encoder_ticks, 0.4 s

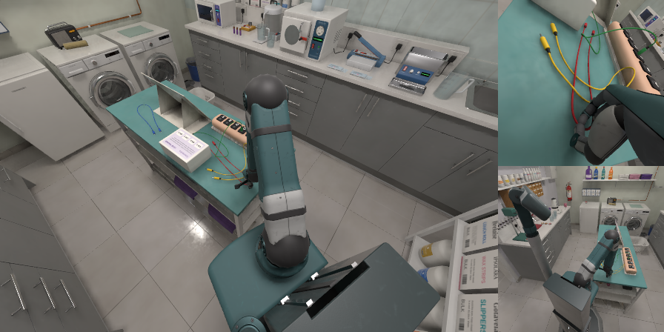R joints 19 41 138 -28 -5, 418 -112 5, -15 0 -99, 95 -26 -15, 0, tips 18 39 106, 19 52 107, 6 45 63. Torso joints 668. Base. Head -31 53. Camera 4 135 812, 52 -31 -80, -51 -86 0
2267,2518,3617,1732,1994,0,18,39,106,19,52,107,6,45,63,668,0,0,2048,1698,2651

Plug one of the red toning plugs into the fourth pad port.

2364,2495,3650,1791,2030,0,19,51,100,21,41,101,6,44,63,668,0,0,2048,1698,2652
